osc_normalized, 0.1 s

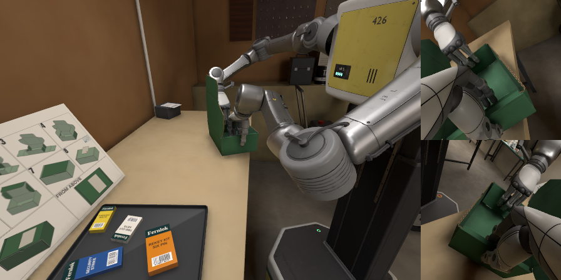R 418 -392 909, 0 0 -100, -3 100 0, 3, tips 16 36 135, 25 55 136, 6 56 134, -11 57 131. L 403 -199 900, 0 -1 -100, -6 100 -1, 37, tips 13 -17 134, 25 -70 135, 6 -72 135, -11 -68 131. Camera 636 527 1263, -14 -89 -43, -98 17 -4

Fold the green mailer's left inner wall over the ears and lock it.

[0.000, 0.000, 0.000, 0.000, 0.000, 0.000, 1.00, 0.000, 0.000, 0.000, 0.000, 0.000, 0.000, 0.000, 0.000, 0.000, 0.000, 0.000, 0.000, -0.003, 0.013, -0.002, 0.000, 0.000, 0.000, 0.47, -0.004, -0.007, -0.002, 0.000, 0.000, 0.000, 0.000, 0.000, 0.000, 0.000, 0.000, 0.000]
